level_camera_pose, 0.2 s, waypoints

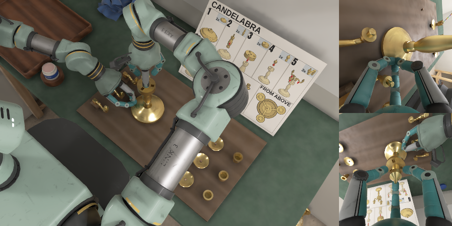R -47 792 546, 0 100 -1, -6 1 100, 38, tips 0 -27 147, 23 13 147, -23 14 146. L -100 969 561, 67 69 -26, 65 -72 -25, 0, tips 0 5 146, 5 -4 146, -5 -4 146. Base. Camera 1011, 3 88 47, 100 -3 0
R488698387500600499494501600038t500500500i500500500m500500500 L475742390567569474565428475000t500500500i500500500m500500500 B500500500

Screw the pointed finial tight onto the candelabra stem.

R489698387500600499494501600038i500499500m501499500 L475742390567569474565428475044t500472478i466520466m534520466
